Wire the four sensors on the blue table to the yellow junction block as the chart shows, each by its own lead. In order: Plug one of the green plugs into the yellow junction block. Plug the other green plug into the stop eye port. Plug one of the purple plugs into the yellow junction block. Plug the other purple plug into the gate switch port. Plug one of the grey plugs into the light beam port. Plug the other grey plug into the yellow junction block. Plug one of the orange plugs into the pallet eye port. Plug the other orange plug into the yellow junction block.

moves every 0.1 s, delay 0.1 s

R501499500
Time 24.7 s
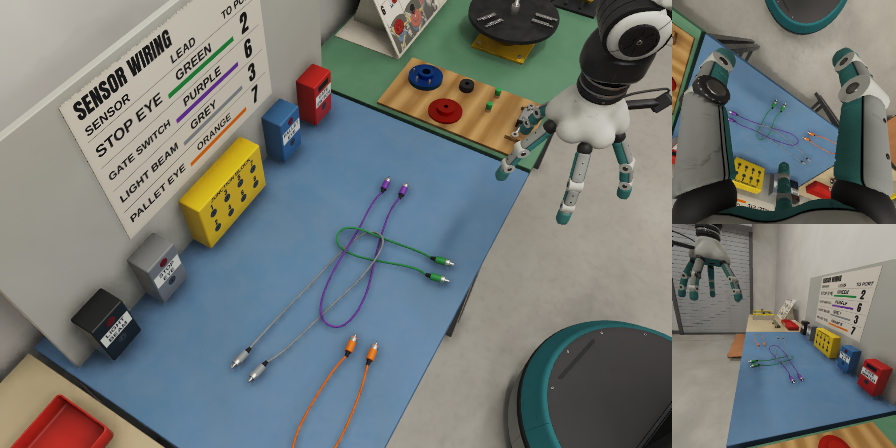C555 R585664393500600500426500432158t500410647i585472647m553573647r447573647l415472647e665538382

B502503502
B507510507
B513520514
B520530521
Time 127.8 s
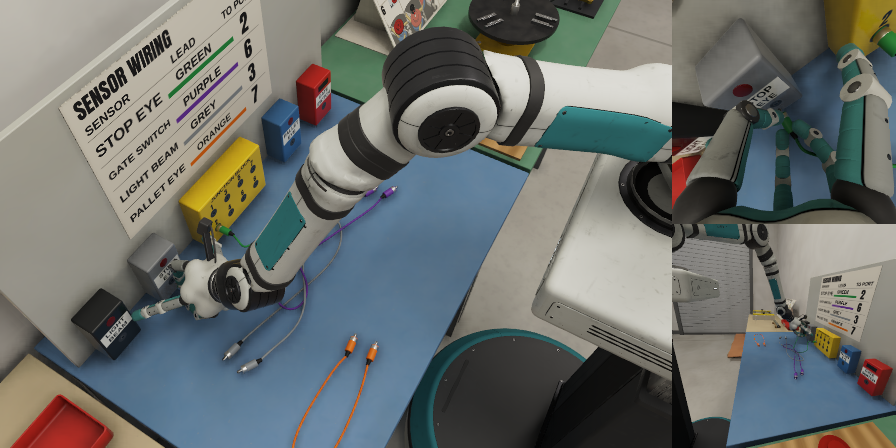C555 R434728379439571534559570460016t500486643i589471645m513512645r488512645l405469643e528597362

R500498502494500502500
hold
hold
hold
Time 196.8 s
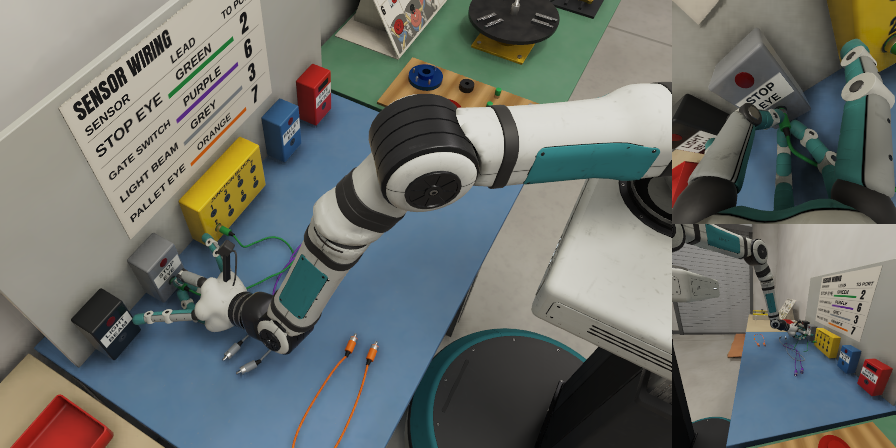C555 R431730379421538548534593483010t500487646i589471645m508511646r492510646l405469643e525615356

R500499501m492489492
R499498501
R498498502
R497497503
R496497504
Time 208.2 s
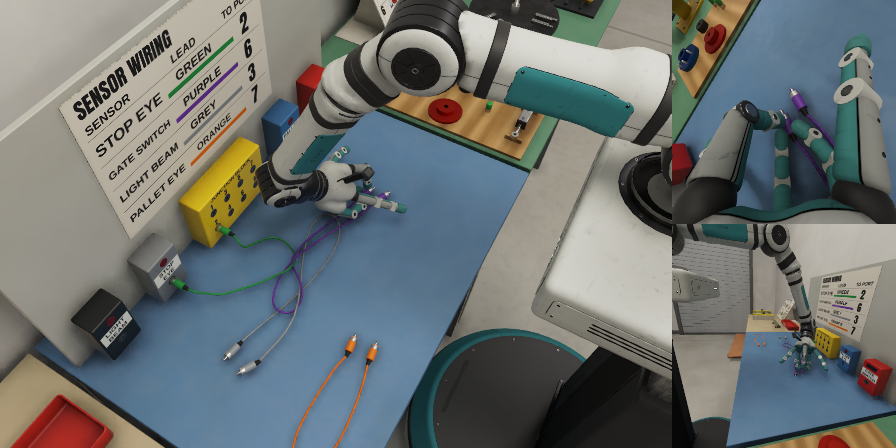C555 R516736440563564544448577463012t500490641i597468642m512510643r488510644l407470643e529610395

Rt500502500l503501501
Rm493497498r507497498l503501501
Rr507497497
hold
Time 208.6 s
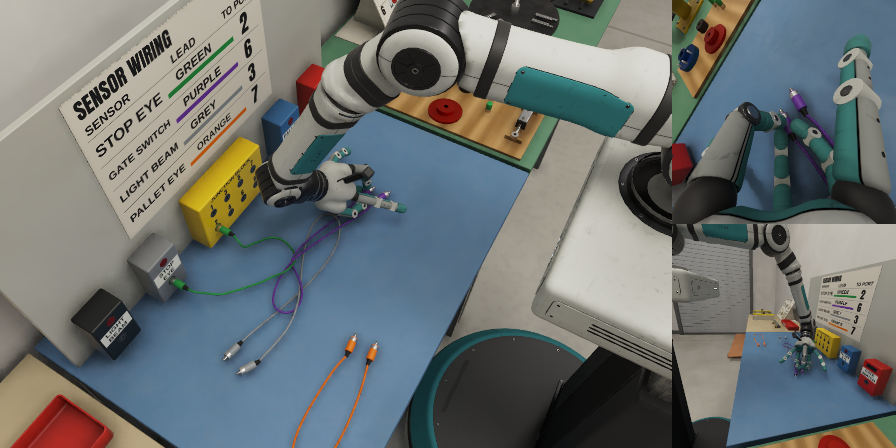C555 R516736440563564544448577463010t500492641i597468642m512509644r488509644l410471645e529610395

Rt500498501m494499498r506499498l502500501
Rt500500499m493498497r507498497l501500501
hold
hold
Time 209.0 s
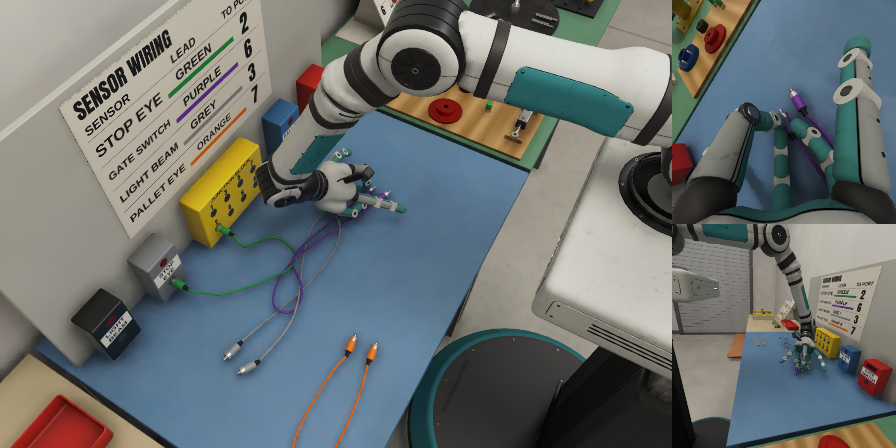C555 R516736440563564544448577463009t500491640i597468642m512509644r488509644l411471645e529610395

Rt500501500
hold
hold
hold
hold
hold
hold
hold
Rl500500499
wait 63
Rt500499501i504499497m495498498r505498498l497499499
R501498500t500494503m497502500r503501500l491497496
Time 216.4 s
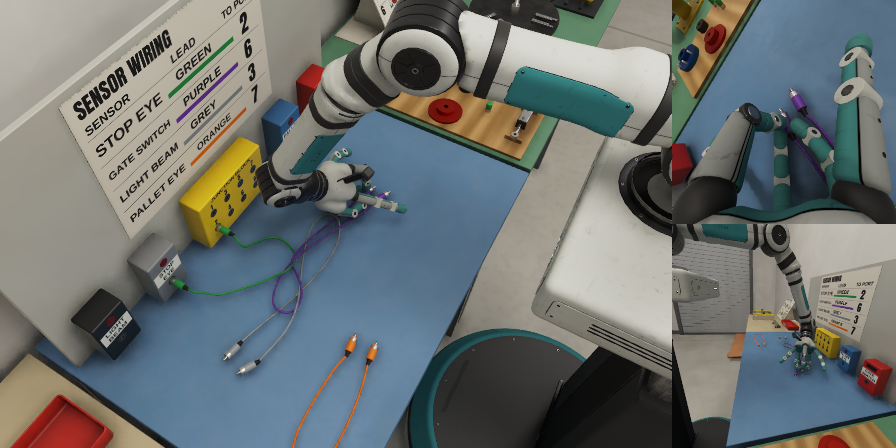C555 R516736440563564544448577463009t500492641i598468641m512509644r488508644l410471644e529610395

Rt500490505i510497493m500505502r500505502l483495491
R501498500t500489506i516495487m501507503r499507503l482494488
Rt500493504m501507503r499508503l484495488
Ri509497492m500507502r500508502l491497493
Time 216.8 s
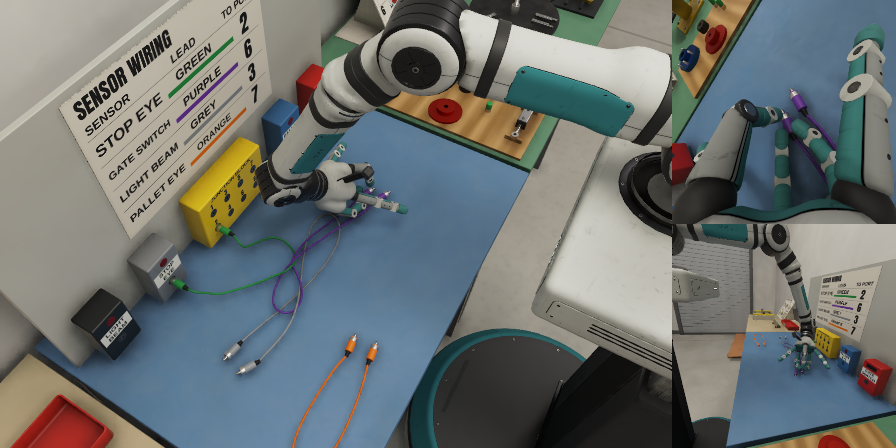C555 R516735440563564544448577463021t500481647i609464632m513513646r487513646l393465634e529609395

Rt500499500l495498495
Ri501500499m498505501r501505501
Rr502504501l498499498
hold
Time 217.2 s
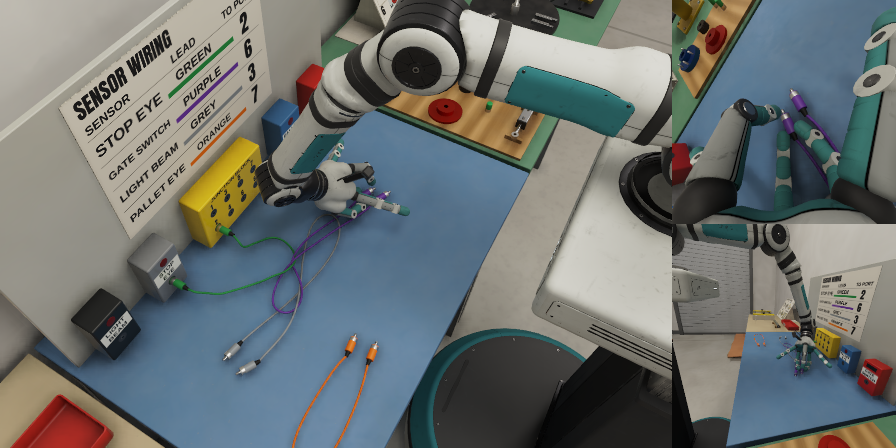C555 R516735440563564544448577463025t500480647i612463629m513516647r487517647l391464632e529609395

Rr502503501
Rm497503500l498500498
Rr503502500
hold
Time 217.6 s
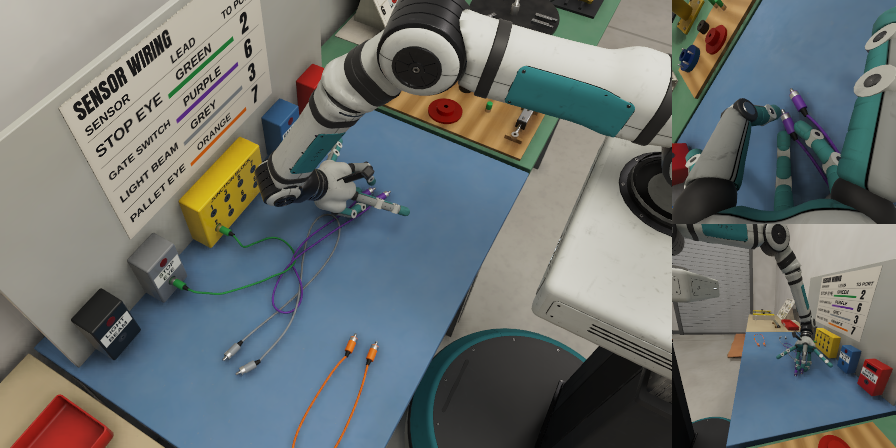C555 R516735440563564544448577463025t500480647i613463629m513516647r487517647l389464631e529609395

Rm496503500l498499498
Rt500502500m497500500r503499500l498499498
Rt500503499m497499499r503498499
R501501501t500507497i496501503m495495497r505494497l501500501
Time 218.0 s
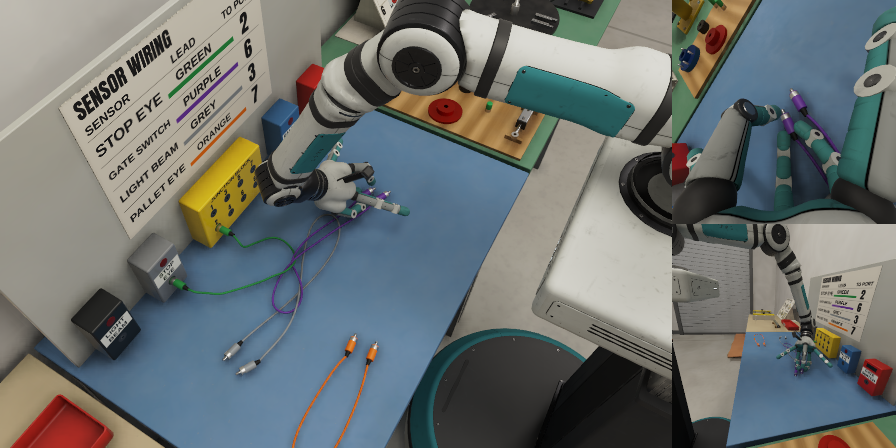C555 R516735440563564544448577463023t500482646i613463629m513515647r487516647l387464629e529609395

Rt500511494i494502505m492492495r508491494l505502505
Ri494502505r507492495l507502506
Rt500494503i499500501m498503501r501502501l504501503
Rt500491505i505498496m498504502r502504502l496498496
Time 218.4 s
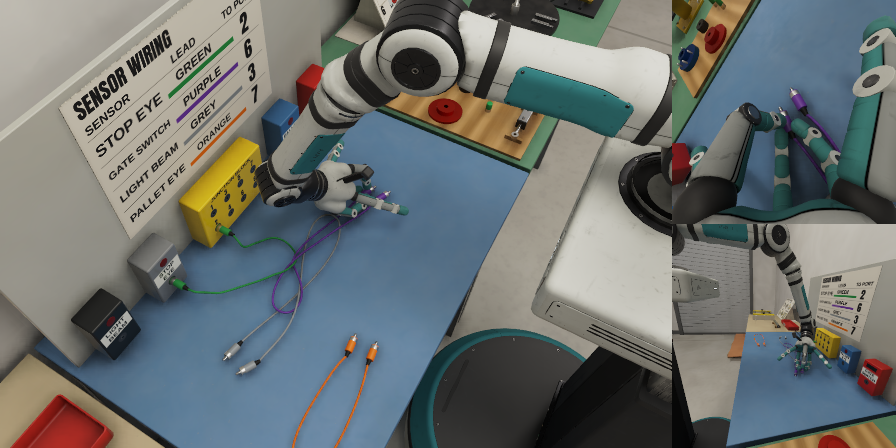C555 R516736440563564544448577463012t500490642i607465634m512510645r488511645l393465635e529610395

Rm498505503r502505502
Rm497504501r503503500
Ri501500499r504503500
Rm496503500l499500499
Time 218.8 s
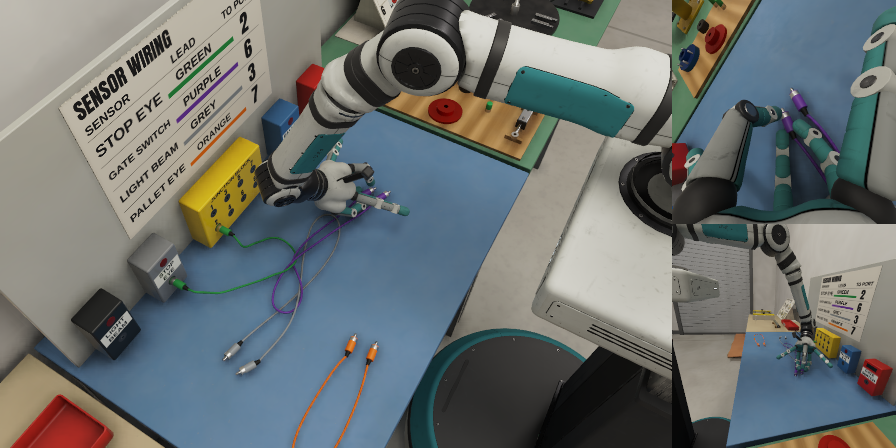C555 R516735440563564544448577463022t500482646i612463630m513514647r487515647l388463629e529610395

Rm496503500r505502500
Rm495503500r505502499
Rm496500499r504500499
Rt500504498i499500501m495497497r505497497l501501501
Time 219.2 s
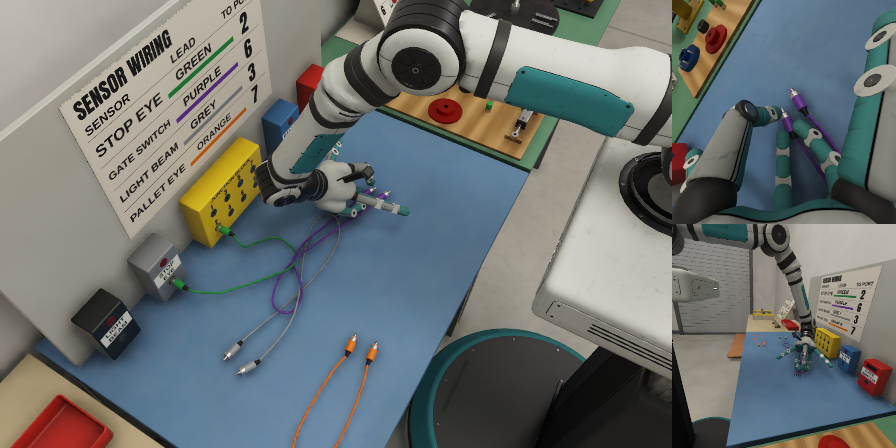C555 R516735440563564544448577463022t500482646i613463629m513514647r487515647l387463629e529610395

Rt500509496i495502505m493493496r507493496l506502505
R502500500t500512493i494502505m491491493r509490493
Ri494502505m491492494l506502505
Rt500504497i494502505m491495495r509494495l506502505
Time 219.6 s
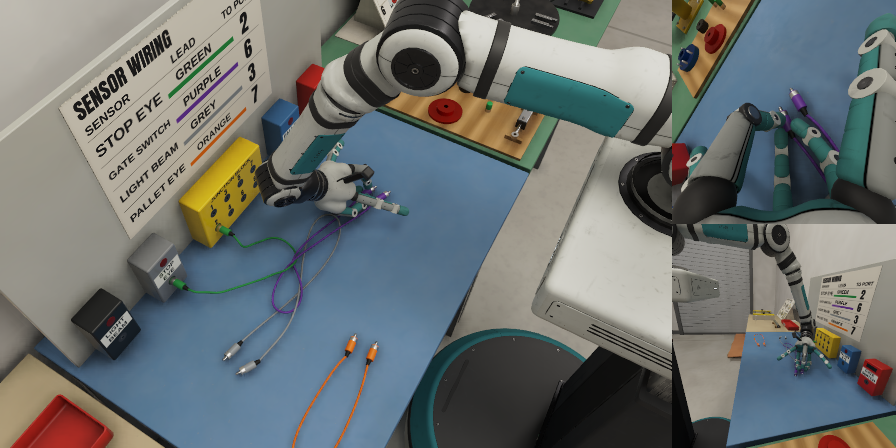C555 R516736440563564544448577463007t500494640i606465635m512507644r488507644l393465634e529610395

Rt500500501i494502505m492497497r508497497l506502505
Rt500500501i494502505l506502504
Rt500500501i494502504l506502504
Rt500490506i507498494m500505503r501505503l491497492
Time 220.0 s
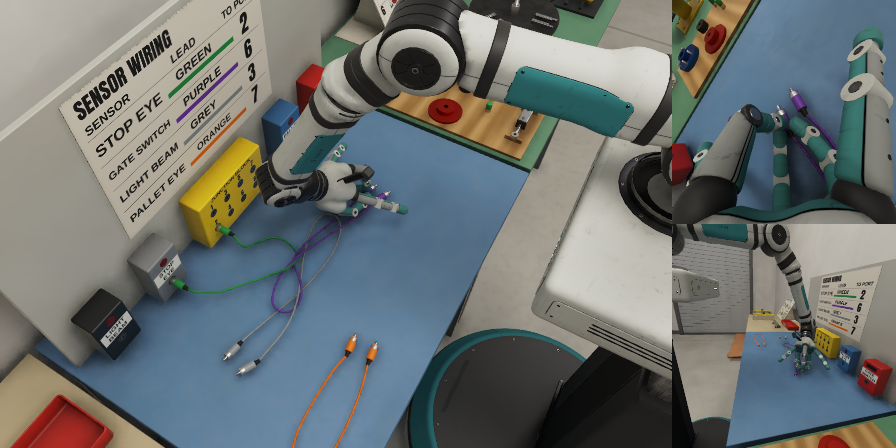C555 R516736440563564544448577463007t500494641i601467639m512507644r488507644l400467639e529610395

Rm500506503r501506503l489496491
Rm499507503r501506503
Ri507498494m497505501r503505500
Rm495504500r505504499l497499498
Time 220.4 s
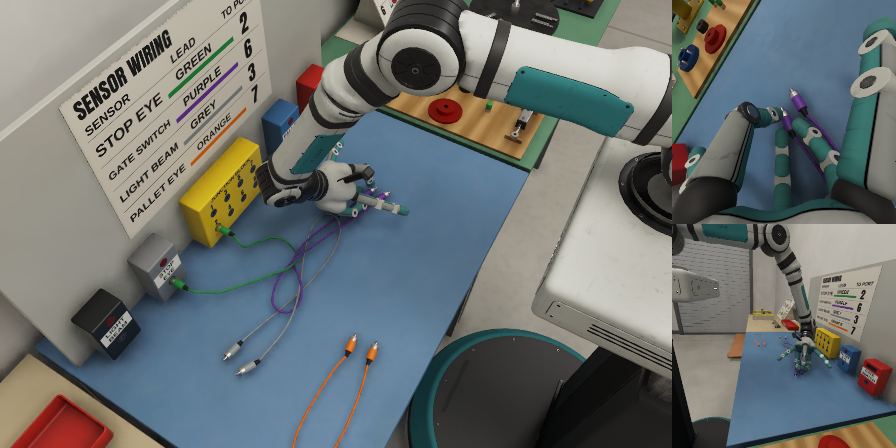C555 R516735440563564544448577463019t500484647i610464631m513513648r487513648l389464630e529610395

Rm495504500
Rm494504500r505503500
Rr506502500
Rm493503499r506502499
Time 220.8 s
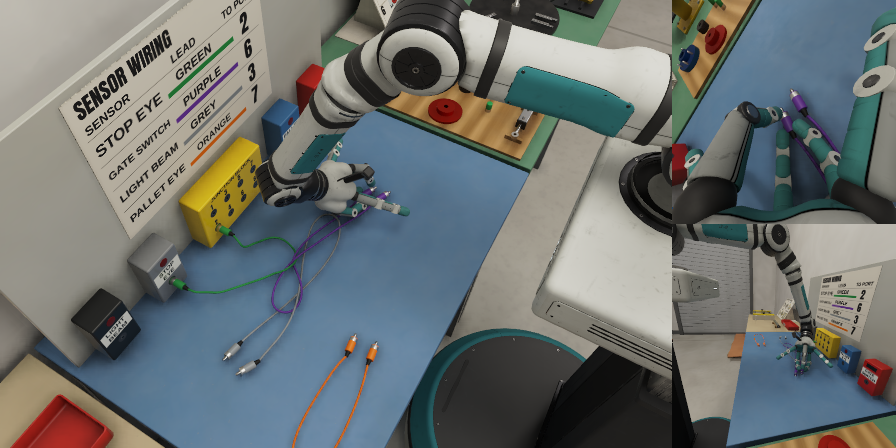C555 R516735440563564544448577463020t500483647i612464630m513514648r488514648l387463629e529610395

Rr507502499
R501499501m492503499
R501497501m492502499r508501499
R502493500499499501500m491502498r508501498
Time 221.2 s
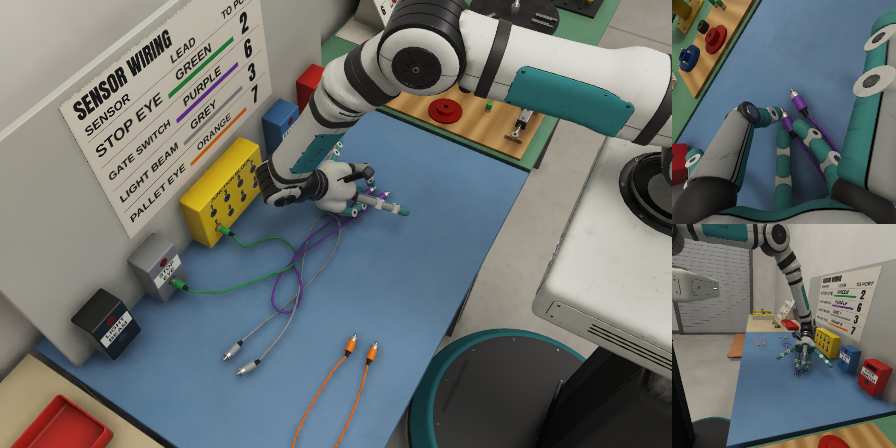C555 R516735440563564544448577463022t500483647i612464630m512515648r488516648l387463629e529609395

R503488500499498502500r509499497
R502484499499495502500m491500497
R499483497500491502500m490499496r510497496
R496485496500488502500m490498496
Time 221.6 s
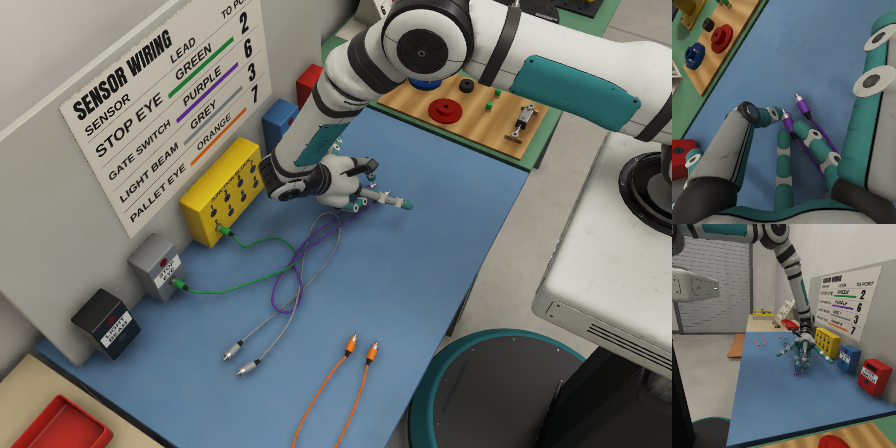C555 R515729439557566548449575458022t500483647i612464630m512516648r488516648l387463629e530601394

R494488496500487501500r511497496
R492490496500487500500m489497496r511496495
R491492495501487499500
R491493496501487499500m488496496r512496495
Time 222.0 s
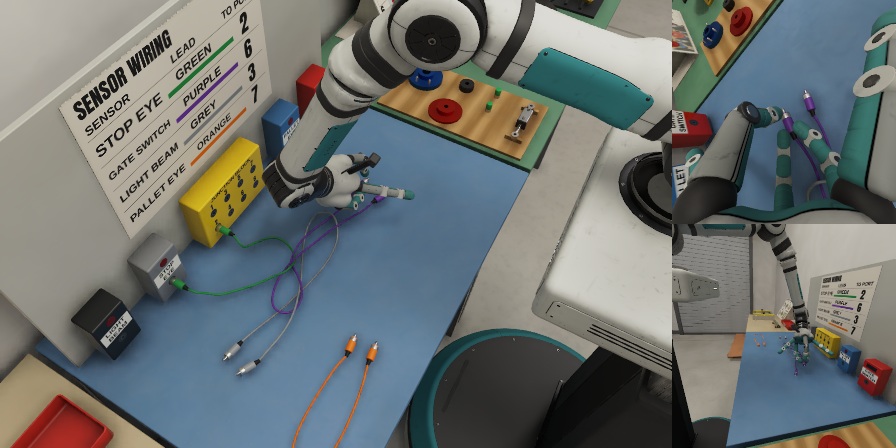C555 R511725438547566559457575450021t500483647i612464630m512515648r488515648l387463629e531595389

R491494496501487500500m488496496r512496495
R491495496501487500500m488496495r512495495
R491496496501487499500r513495495
R491496496500487499500m487497494r513496494
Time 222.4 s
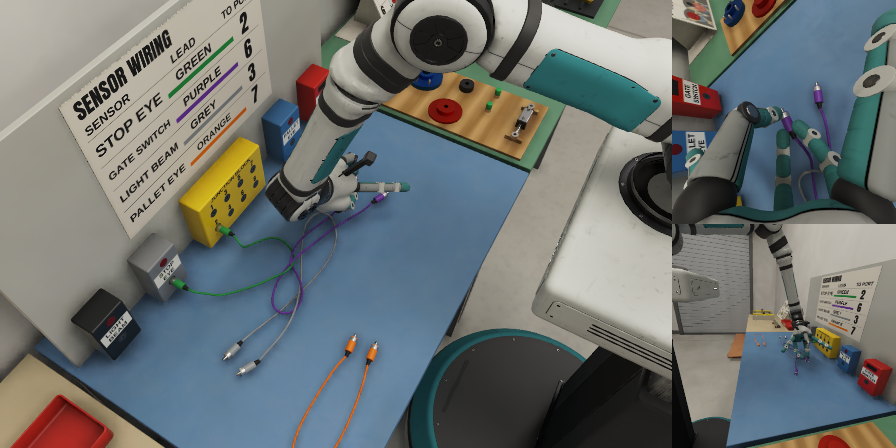C555 R506723436534565568470576443019t500483647i612464630m511513647r488513647l387463629e531592385

R491496496500486499500r514496494
R491498496500486499500
R493499496500487498500r514497494
R493499496500487498500m486498495
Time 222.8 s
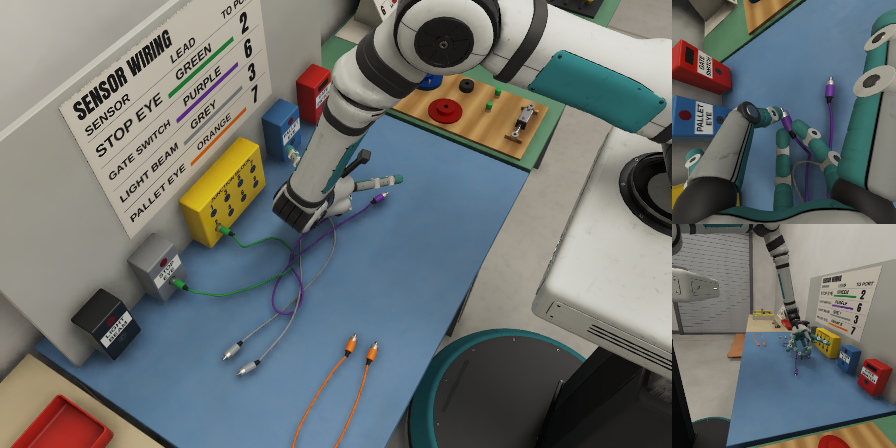C555 R502723435523564573483577438018t500483647i612464630m511513647r489513647l387463629e531590382

R493499496500487498500r515497494
R493499496499487499500
R493499496499487499500m485498495
R493499496499487498500m485498494r516497494
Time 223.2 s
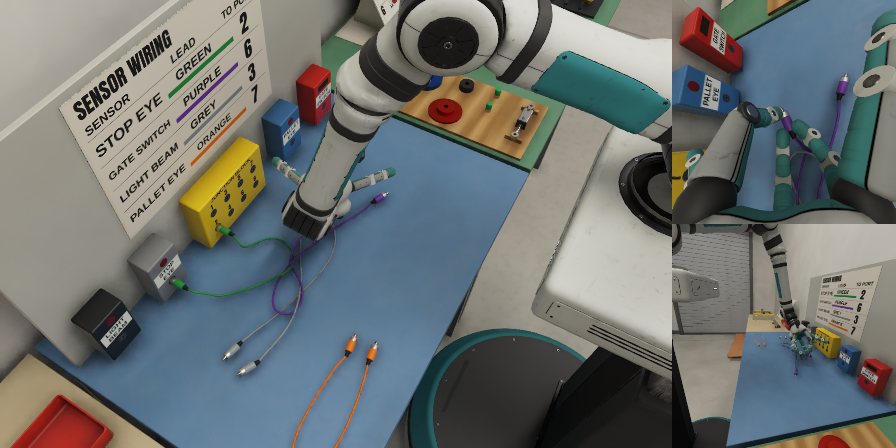C555 R498723433508564576499576436018t500483647i612464630m511513647r489513647l387463629e531588380

R493500496499487498500m484498494
R493499496499487498500
R494499495499487498500r517498493
R493498495499487498500m483498494
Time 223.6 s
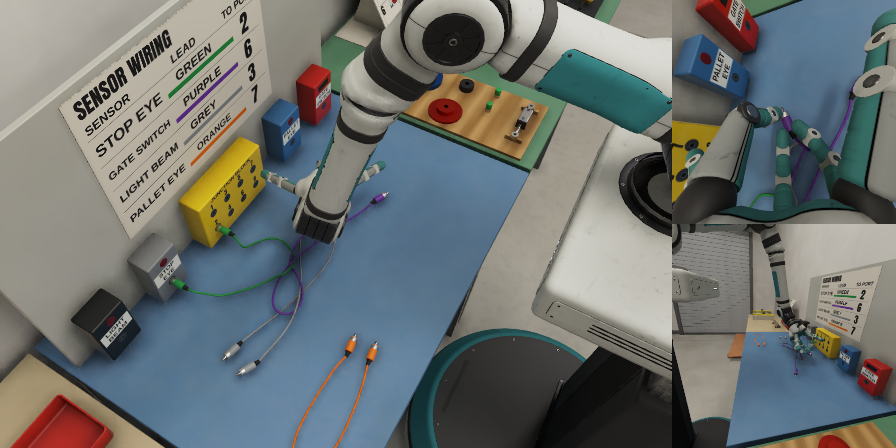C555 R494723431496565576514575436018t500483647i612464630m511513647r489513647l387463629e532587379

R493498495498487498500
R492498495499487498500
R492498496499487498500m482498493r518498493
R492499496499487498500
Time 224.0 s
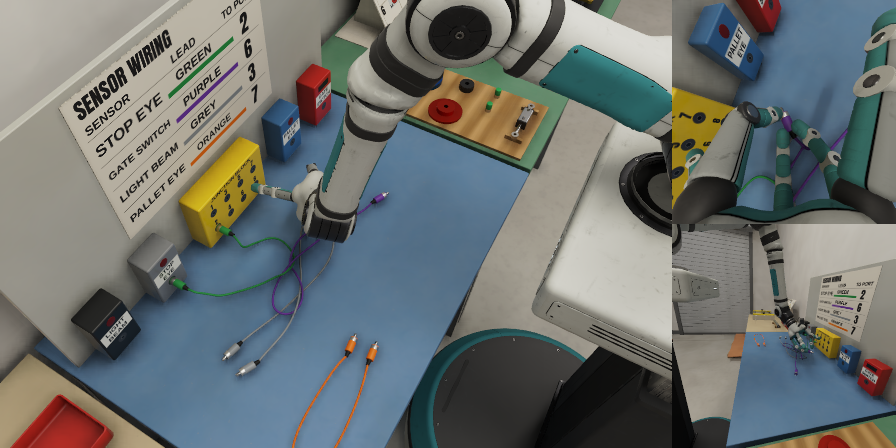C555 R489722428484567573529574439018t500483647i612464630m511513647r489513647l387463629e533584378

R491499496500487498500
R491499496500487498500r518498492
R490499496500487499500m481498492
R490499497501486499500r519498492
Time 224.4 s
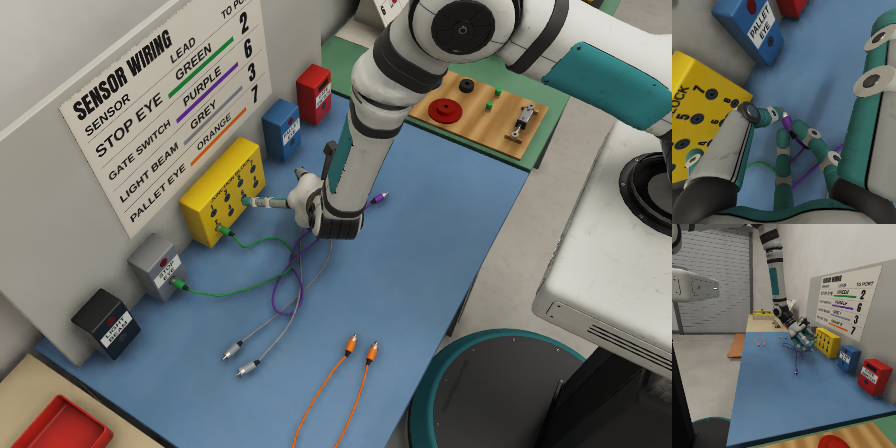C555 R484723426472567569542573446018t500483647i612464630m511513647r489513647l387463629e534583379

R490499497502486499500
R490500496502487499500m481499492
R490501496501487499500m480499492
R490501496501487499500r520497492
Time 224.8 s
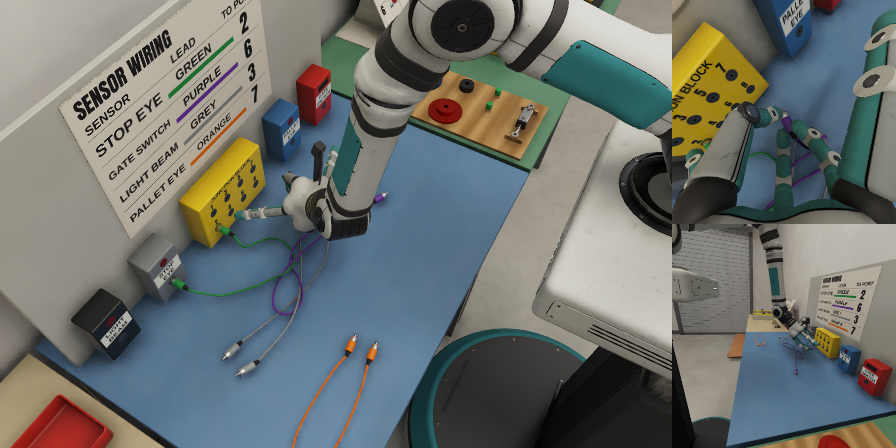C555 R480723425462566564552573456018t500483647i612464630m511513647r489513647l387463629e533584380

R490502496501487499500
R488503496501487499500
R487503496502487499500m479498492
R485504497502487500500m479498491r521497491
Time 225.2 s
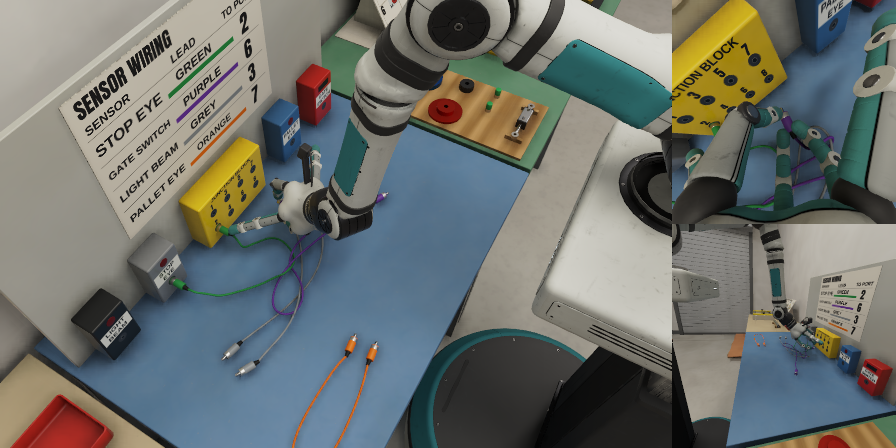C555 R473725422450566557562573471019t500483647i612464630m511514647r489514647l387463629e533585382

R482505499502488501500
R482504502502490502500
R484503505501494502500m478498491
R489502506501497502500r522497491
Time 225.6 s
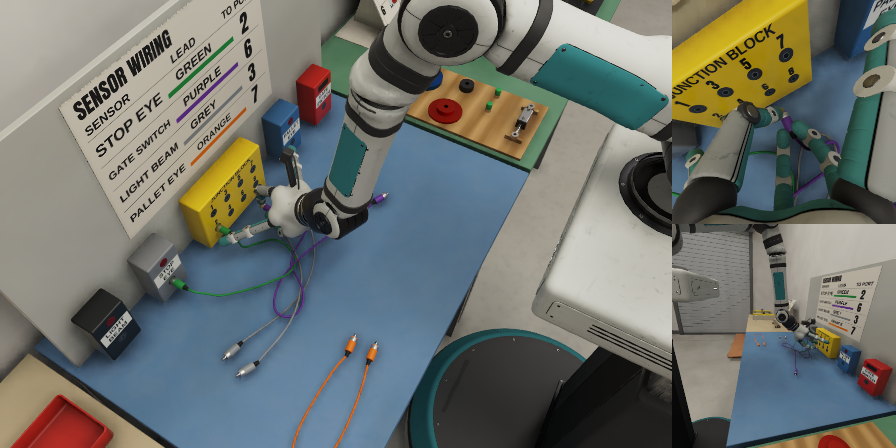C555 R466727423443563552564574479019t500483647i612464630m511514647r489514647l387463629e532589384

R493500504
R497499502
Rm477497490r523496490
R502499501
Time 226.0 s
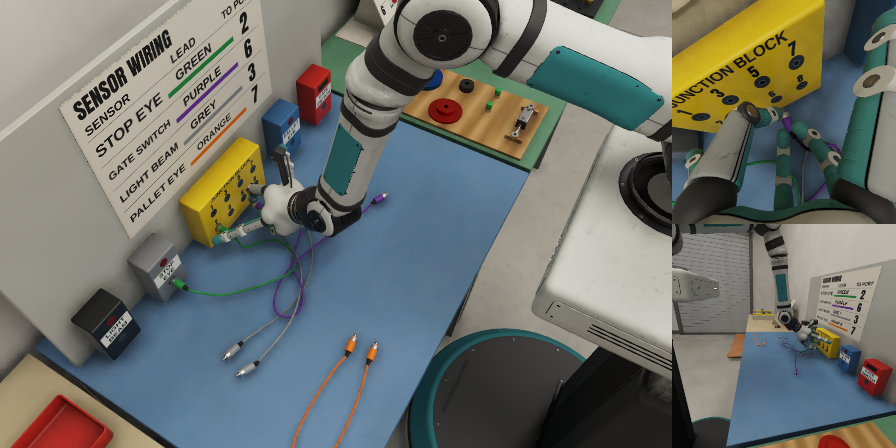C555 R463727424442562552563575481019t500483647i612464630m511514647r489514647l387463629e531591385

hold
hold
hold
R499498501m476496489r524496489
R498497502500499501500
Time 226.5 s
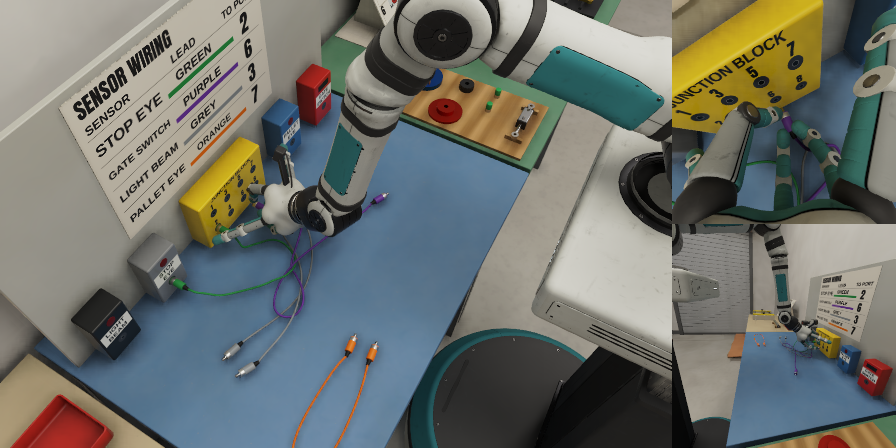C555 R463727424442562552563575481019t500483647i612464630m511514647r489514647l387463629e531591385

R497497502
R497498502500499500500r524495489
R496498503m475496489
R496499503r525495489
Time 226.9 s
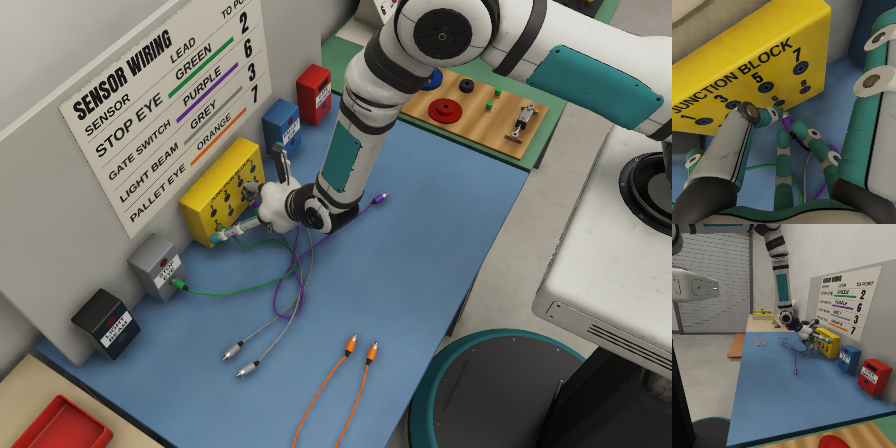C555 R461726425441562551563575482019t500483647i612464630m511514647r489514647l387463629e531591386

R497499503
R498499502m475496488r525495488
R499498502
R499498502
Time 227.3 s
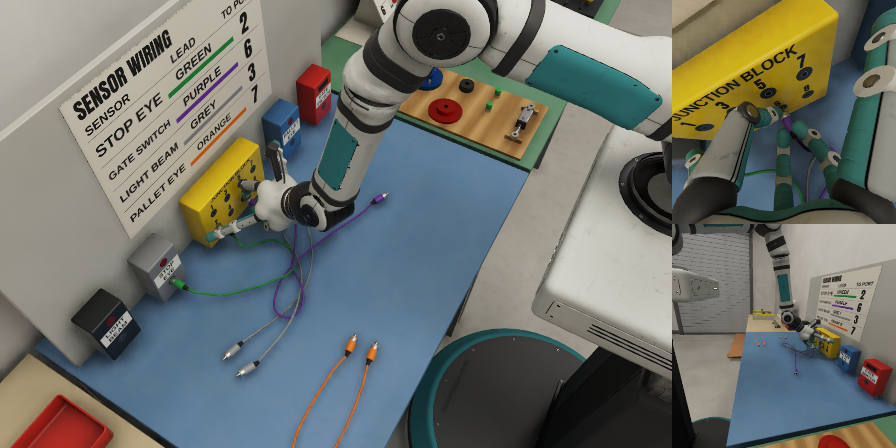C555 R460726426441562551563575482019t500483647i612464630m511514647r489514647l387463629e531591386

R498498503m474495487
R497498503r526495487
hold
hold
